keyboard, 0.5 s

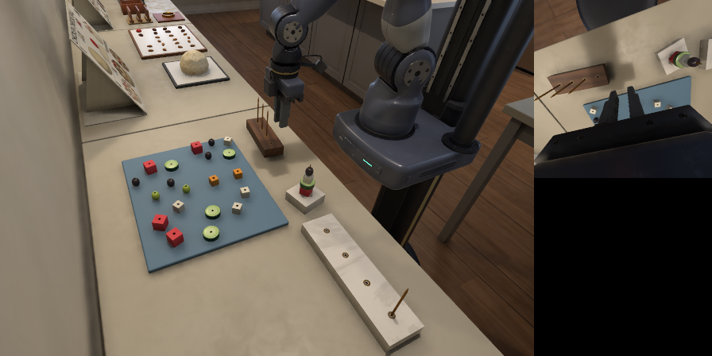R 55 436 716, 0 100 0, 43 -1 -90, 19. Base. Camera 590, 3 66 75, 100 -5 0

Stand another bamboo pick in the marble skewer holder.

> a26 f5 w84
